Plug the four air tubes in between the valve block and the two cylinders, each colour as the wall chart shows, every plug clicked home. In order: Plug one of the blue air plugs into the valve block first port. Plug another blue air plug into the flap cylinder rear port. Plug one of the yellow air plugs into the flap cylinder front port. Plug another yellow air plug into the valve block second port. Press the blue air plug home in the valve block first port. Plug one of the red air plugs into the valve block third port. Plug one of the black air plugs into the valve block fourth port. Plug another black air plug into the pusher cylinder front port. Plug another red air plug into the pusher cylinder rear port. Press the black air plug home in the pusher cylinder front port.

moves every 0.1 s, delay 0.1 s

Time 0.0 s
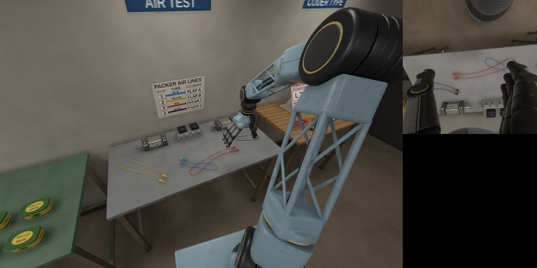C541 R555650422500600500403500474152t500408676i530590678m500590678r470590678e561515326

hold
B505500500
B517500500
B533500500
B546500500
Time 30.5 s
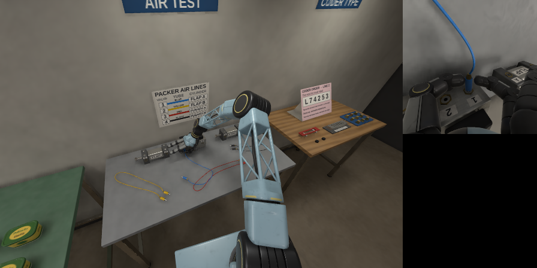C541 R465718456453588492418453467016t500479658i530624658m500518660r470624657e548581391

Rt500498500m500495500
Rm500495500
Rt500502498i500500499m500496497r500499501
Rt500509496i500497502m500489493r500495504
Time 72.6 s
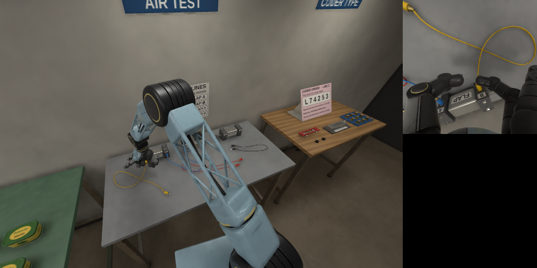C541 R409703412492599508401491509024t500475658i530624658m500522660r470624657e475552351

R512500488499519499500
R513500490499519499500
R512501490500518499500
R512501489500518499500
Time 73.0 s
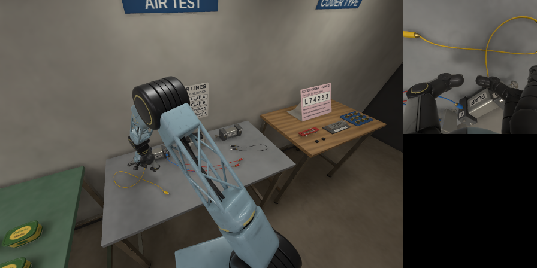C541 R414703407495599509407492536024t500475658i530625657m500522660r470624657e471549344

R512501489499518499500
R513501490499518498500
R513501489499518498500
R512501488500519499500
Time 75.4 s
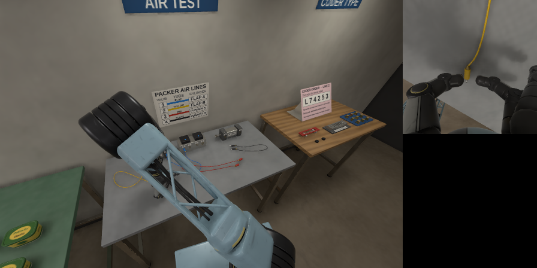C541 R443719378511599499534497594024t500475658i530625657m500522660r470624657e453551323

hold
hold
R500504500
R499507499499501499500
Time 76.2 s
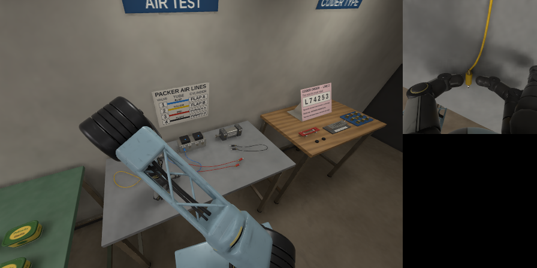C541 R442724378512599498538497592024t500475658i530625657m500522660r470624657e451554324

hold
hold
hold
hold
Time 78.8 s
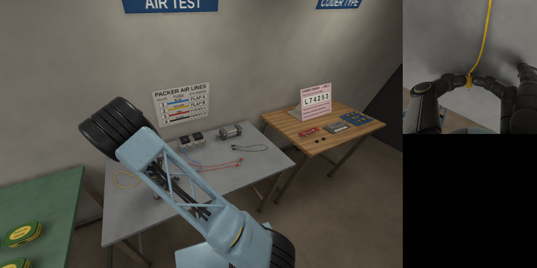C541 R442723378512599498538497592009t500481658i530607670m500514660r470607670e450554324

R501495500t500511494i500499500m500483490r500499500
R500494500t500514492i500497502m500478486r500496502
R500495500i500495503r500493504
R500496500t500514492i500493503m500478486r500492504
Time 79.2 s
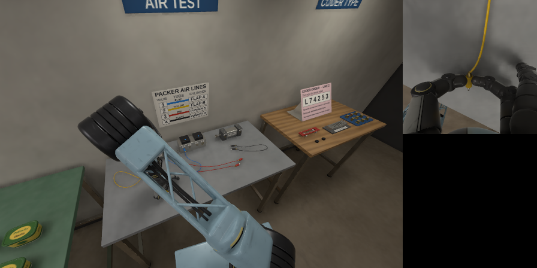C541 R442721378512599498538497593007t500483657i530605671m500512659r470605671e451553323

R500496500i500495502r500493503
Ri500495502r500495502
Ri500496502
hold
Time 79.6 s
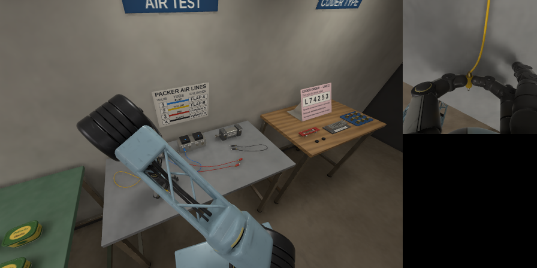C541 R442720378512599498538497593006t500483657i530599674m500513659r470596675e452552322

hold
Ri500513493r500511494
Rr500514492
Ri500514492r500514492
Ri500513491r500513491
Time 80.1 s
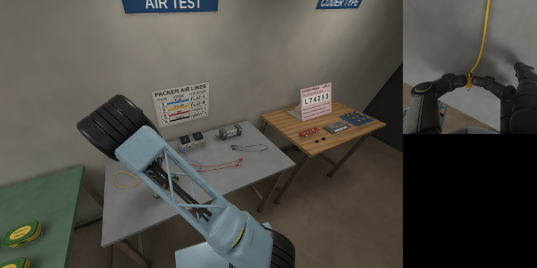C541 R442720378512599498538497593006t500483657i530605671m500513659r470604671e451552322

Ri500513491r500512492
Ri500512490r500509493
Ri500509492r500506495
Rr500505496
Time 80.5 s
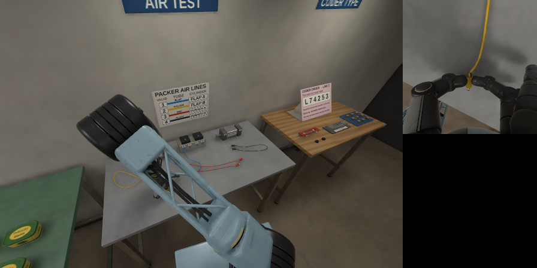C541 R442720378512599498538497593006t500483657i530622659m500513659r470619661e451552322

hold
hold
R502496503500496501500
R505491506501492501500
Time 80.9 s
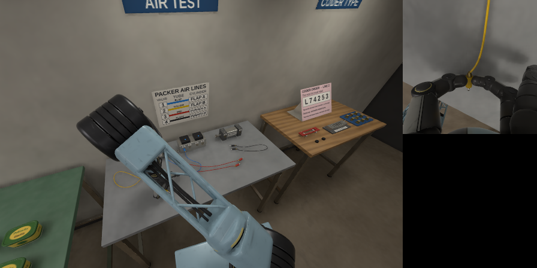C541 R442720378512599498537497593006t500483657i530622659m500513659r470624657e452552322

R507485509502487502500
R508483511503484503500
R509483514503483504500
R510486515503482504500
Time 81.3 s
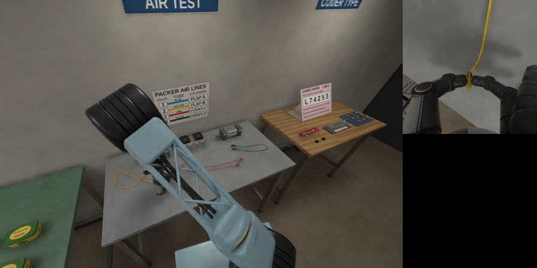C541 R445714383509600503518495598006t500483657i530622659m500513659r470624657e458546324

R509488515503482503500
R509489515503483503500
R510491514503483503500
R510492514503482504500
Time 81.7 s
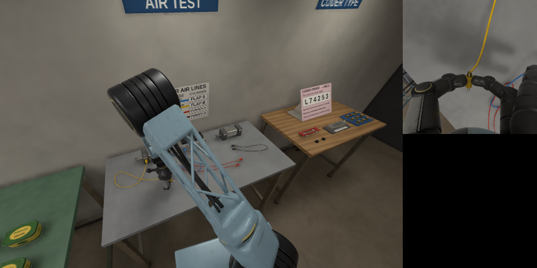C541 R449709389502600509492491599006t500483657i530622659m500513659r470624657e468540329

R510493514503482504500
R510493515503483504500
R510494515503483504500
R510494516503483504500
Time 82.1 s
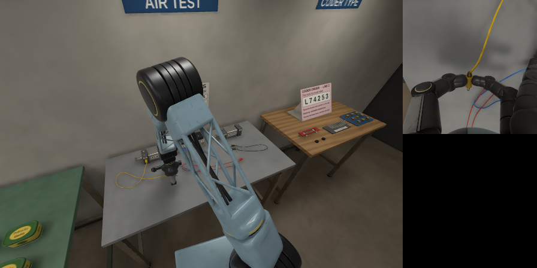C541 R453706395494599513467485593006t500483657i530622659m500513659r470624657e481536337

R511495515502482504500
R511495515502482504500
R511496516503483504500
R511496517503483504500e537501521
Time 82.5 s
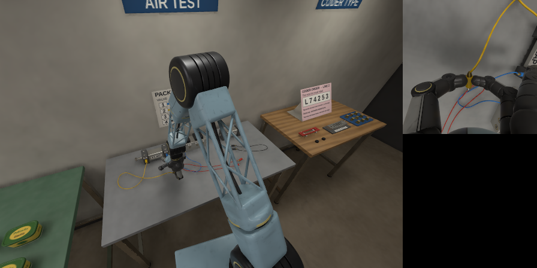C541 R457704402485598515444480580006t500483657i530622659m500513659r470624657e496534346

R511497517502482504500
R512498518502482504500e540505522
R513499520503483504500
R512499521503483504500
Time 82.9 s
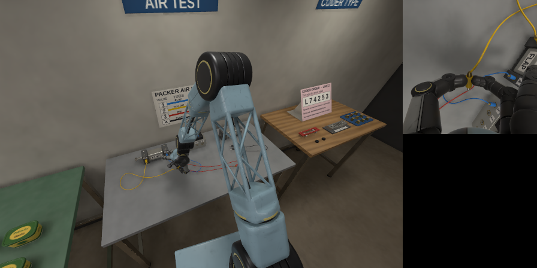C541 R461703409477596513426473562006t500483657i530622659m500513659r470624657e511535355

R514500522503482504500e546512523
R517501524503482504500
R519502526503483504500
R521503527502483504500
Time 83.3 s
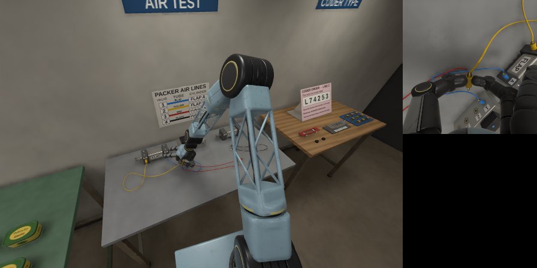C541 R467703419469594511414467539006t500483657i530622659m500513659r470624657e529540364

R522504529502482505500
R522505531503482505500
R521506532503483504500
R519507531503483504500
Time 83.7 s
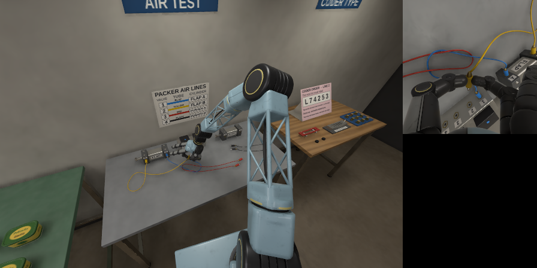C541 R476704432462592505409461514006t500483657i530622659m500513659r470624657e550550373

R516507530503482504500e533533517
R513508530503482504500
R506509529503483504500
R502510527503484504500
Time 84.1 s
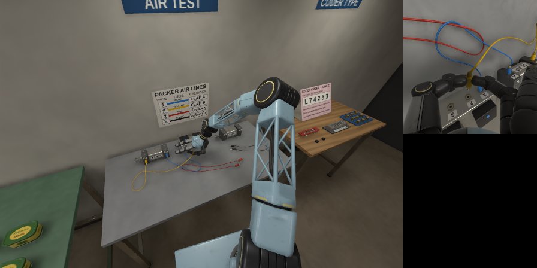C541 R482708445456590498411456487006t500483657i530622659m500512659r470624657e564564380

R498512523503486503500
R495514519502489502500
R493514514501492502500
R494511510501495501500
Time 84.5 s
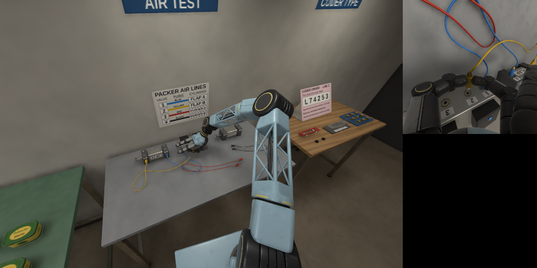C541 R481713454454588492417454469006t500483657i530622659m500512659r470624657e568578387

R497506505501497501500
hold
hold
hold
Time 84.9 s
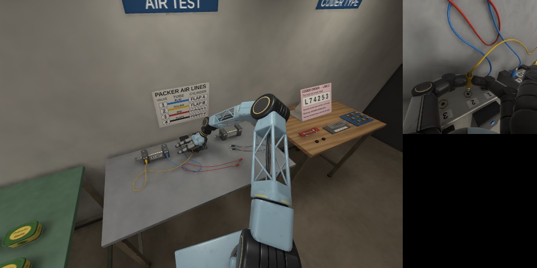C541 R480715456453588490419453465006t500483657i530622659m500512659r470624657e568584389

R499500502
R498500504500500499500
R498500505499499499500
R498500504
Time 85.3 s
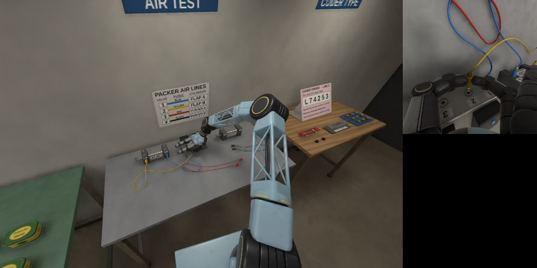C541 R479715457454588490419453465006t500483657i530622659m500512659r470624657e567584389

R499500504
R499499504
R498499504
R498500503
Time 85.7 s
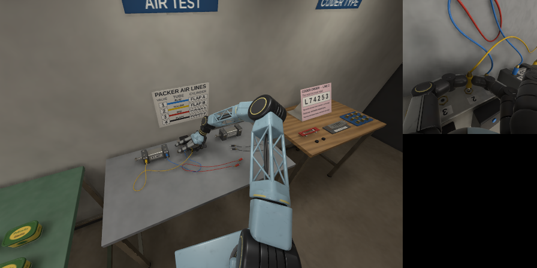C541 R479715459454588489419453465006t500483657i530622659m500512659r470624657e565586390

R498500503
R498500503
R498500504
R498499504
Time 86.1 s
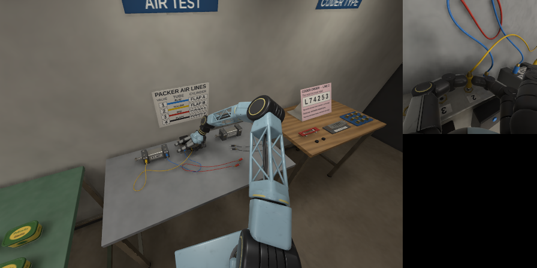C541 R478715460454588489419453465006t500483657i530622659m500512659r470624657e564586391

R499499504
R499499504
hold
hold
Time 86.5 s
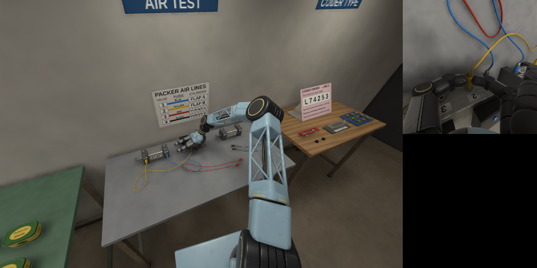C541 R477715461454588489419453465006t500483657i530622659m500512659r470624657e564587391

hold
R499499503
R499499504
R499499505
R499498505
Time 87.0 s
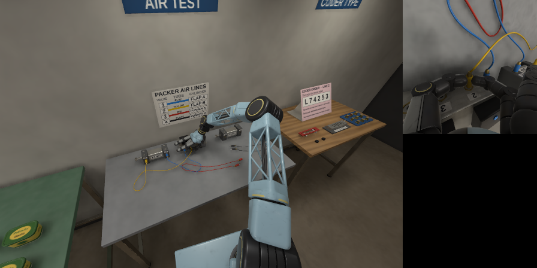C541 R477715461454588489419453465006t500483657i530622659m500512659r470624657e563588392

R498498506
R498499507
R498499507
R498498507
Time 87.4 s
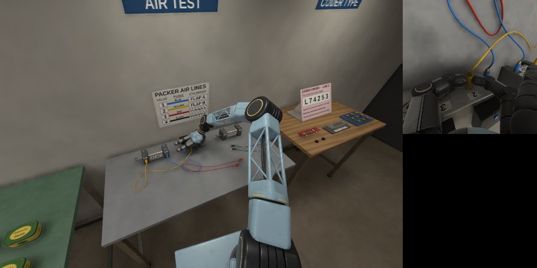C540 R477715462454588489419453465006t500483657i530622659m500513660r470624657e563588392

R498498507
R497498508
hold
R498498506
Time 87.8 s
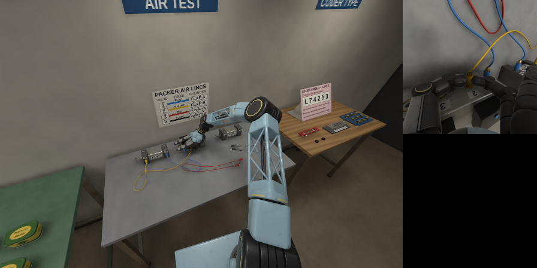C541 R476715463454588489419453465006t500483657i530622659m500512660r470624657e562589392

R499498505
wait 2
R499498504
R500498502
R501498501
R501498500
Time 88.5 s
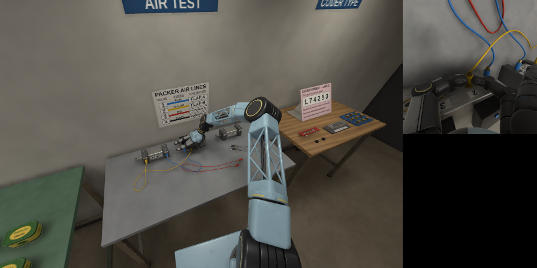C541 R476715463454588489419453465006t500483657i530622659m500512660r470624657e562589392

hold
R501499500
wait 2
Rt500507496i500503498m500488493r500501499
R500499501t500499500i500501500m500499500r500499500
Rm500501500r500499500
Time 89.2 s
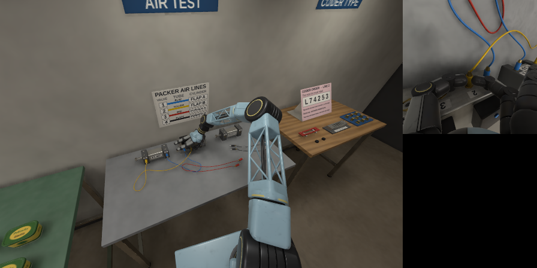C541 R477715463454588489419453465007t500483658i530623658m500513660r470624657e563588392

Rt500499500r500501500
Rt500499500r500501500
Rt500498500m500501500
Rt500494500m500505500
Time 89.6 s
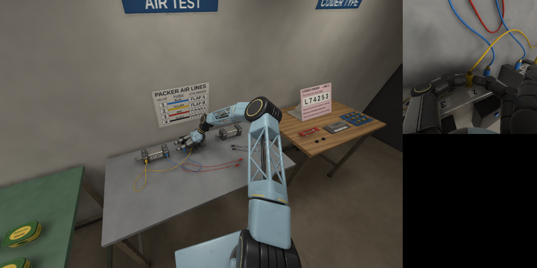C541 R477715463454588490419453465010t500482658i530621660m500514660r470625657e563588392

Rt500493500i500502498m500509499
Rt500496500i500503497m500507500r500501499
Rm500503500
Ri500504496
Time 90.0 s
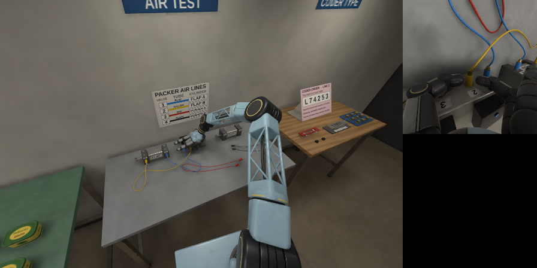C541 R476715463454588489419453465023t500476657i530621660m500522660r470624657e562589392

Ri500505496
hold
Ri500503497
hold
R501499500
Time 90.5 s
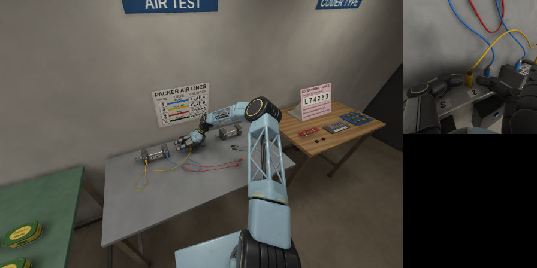C541 R476715463454588489419453465023t500476658i530625657m500522660r470625657e562589392

R504495498
R508490496
R510482492503501498500
R510476488506501496500
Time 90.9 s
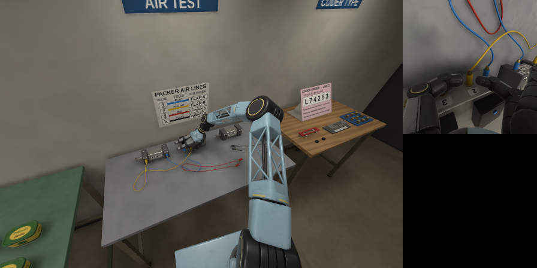C541 R478713462454588490419453465023t500476658i530625657m500522660r470625657e564586391

R506473486509502493500
R504476485511502492500
R499482486512502492500
R495487486513502492500
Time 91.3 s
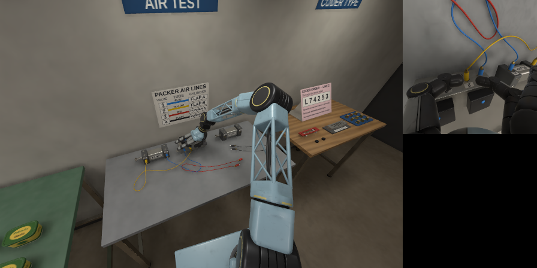C541 R481703457461592502414465462023t500476658i530625657m500522660r470625657e562568383

R489490486513503491500
R484492486512503491500
R481494487511502492500e445471479
R482496490510502493500
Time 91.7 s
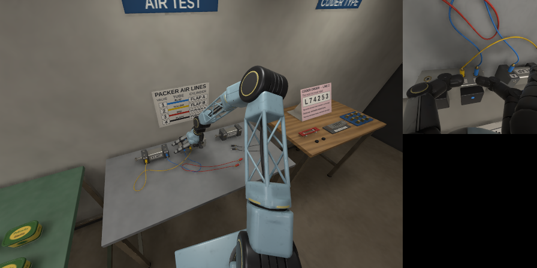C541 R478699452472594521410482461023t500476658i530625657m500522660r470625657e545550374

R485498493507502494500e453485484
R487498495505501496500
R493499498503500498500
R498499499502500499500
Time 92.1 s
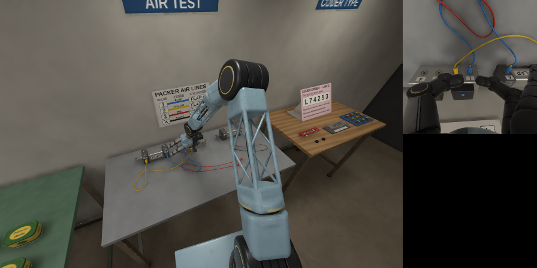C540 R472697449480593531408493461023t500476658i530625657m500522660r470625657e527543367

hold
hold
hold
R500500500t500495506m500506505
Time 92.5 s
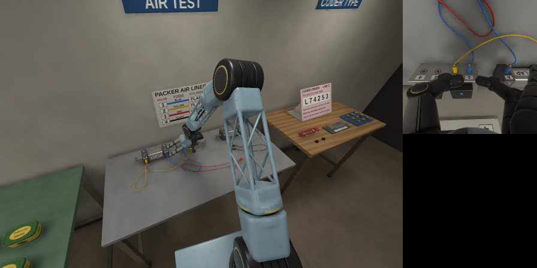C541 R471697448481592533408495461023t500476658i530625657m500522660r470625657e524542366

Rt500479516m500524516
Rt500455521m500549520
Rt500442512m500556511
Rm500537502
